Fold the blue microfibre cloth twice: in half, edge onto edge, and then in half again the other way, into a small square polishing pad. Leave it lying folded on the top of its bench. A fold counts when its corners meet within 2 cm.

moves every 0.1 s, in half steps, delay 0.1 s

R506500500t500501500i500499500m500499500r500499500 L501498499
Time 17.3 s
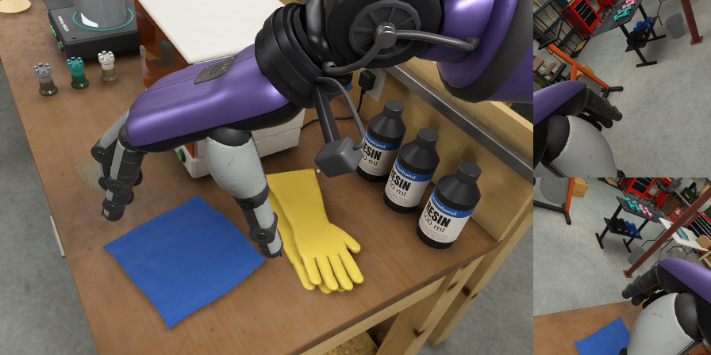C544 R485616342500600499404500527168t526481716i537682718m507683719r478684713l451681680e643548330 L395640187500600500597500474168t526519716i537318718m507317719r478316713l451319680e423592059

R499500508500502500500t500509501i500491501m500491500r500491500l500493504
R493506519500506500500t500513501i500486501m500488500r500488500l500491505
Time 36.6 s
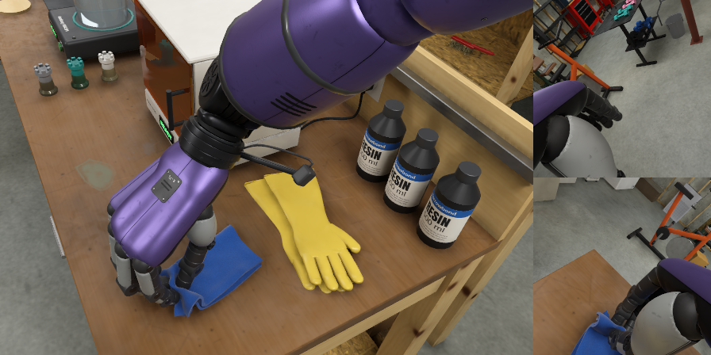C544 R477671356504600503425505434000t528572714i537600719m507597718r478596713l452600691e559515318 L395640187500600500597500474168t526519716i537318718m507317719r478316713l451319680e423592059

R523470520494496505500m501495498r500498500l500499500
R530478525493496504500t501519493i499482494m501494498r500498500l500498500
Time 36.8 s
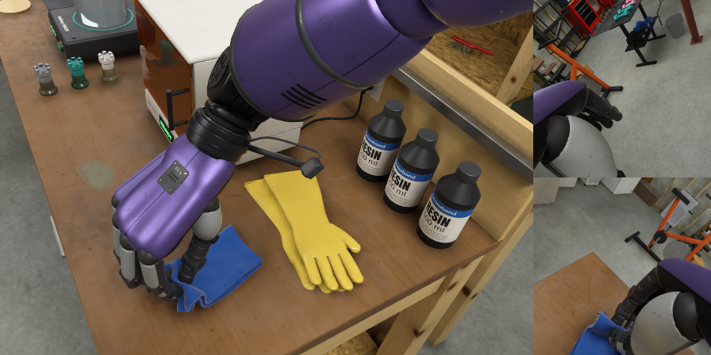C544 R478668357501600502426502433000t528573715i536600720m507597718r478596713l452599691e563515319 L395640187500600500597500474168t526519716i537318718m507317719r478316713l451319680e423592059

R532488530496496504500
R532494530496496504500t501520493r500499500
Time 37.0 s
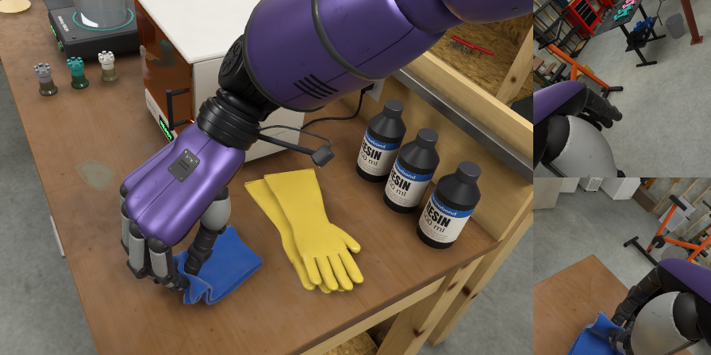C544 R480666359499600500427499432000t528573715i536600720m507596718r478594713l452598691e566516320 L395640187500600500597500474168t526519716i537318718m507317719r478316713l451319680e423592059

R531496526496496501500r500499500l500499500
R523498520499496499500m500494497
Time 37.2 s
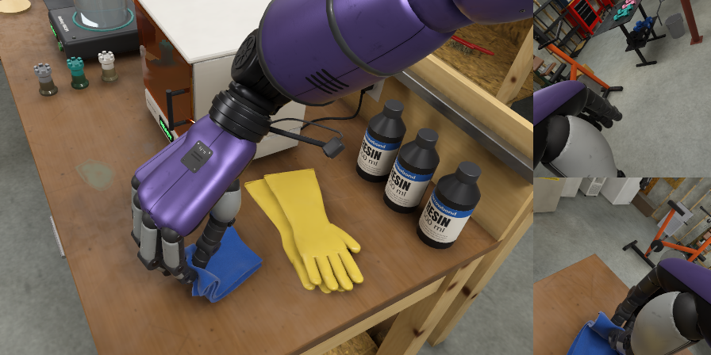C544 R483665362497600498428496431000t529573715i536600720m507596718r478594713l452597691e570518323 L395640187500600500597500474168t526519716i537318718m507317719r478316713l451319680e423592059

R513500512i499481493r500499500l500499500
Rt501520492
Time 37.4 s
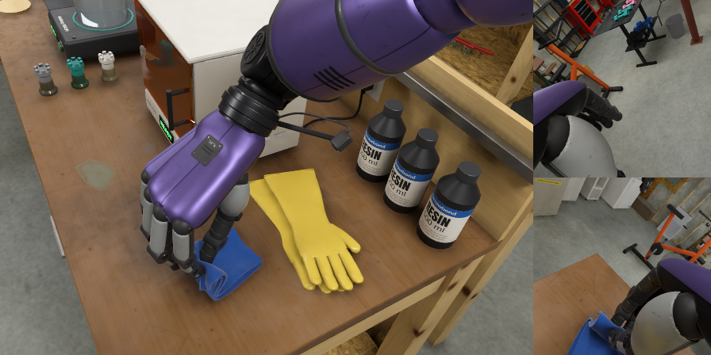C544 R486665365496600497429495429000t529573715i537600720m507596718r478593713l452596691e571520324 L395640187500600500597500474168t526519716i537318718m507317719r478316713l451319680e423592059

hold
hold
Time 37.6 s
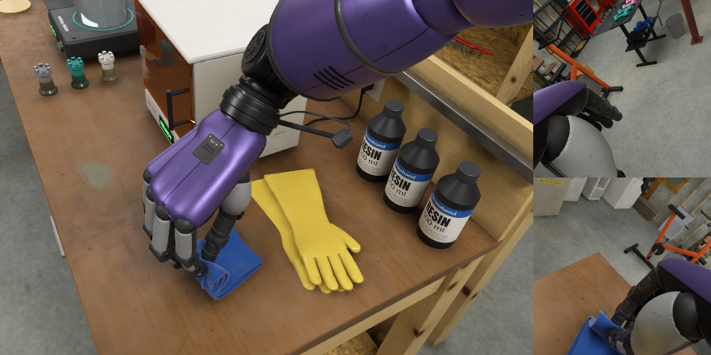C544 R486665365497600497429496429000t529573715i537600720m507596718r478593713l452596691e570520324 L395640187500600500597500474168t526519716i537318718m507317719r478316713l451319680e423592059

hold
hold
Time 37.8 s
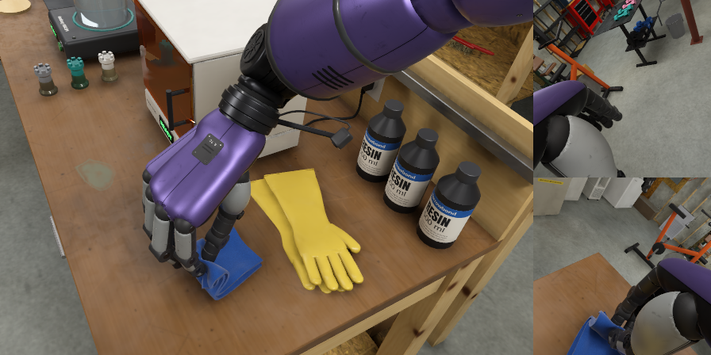C544 R486665365497600497429496429000t529573715i537600720m507596718r478592713l452596691e570520324 L395640187500600500597500474168t526519716i537318718m507317719r478316713l451319680e423592059

R512496505500498500500e460518503
R522498513500494500500e456522504
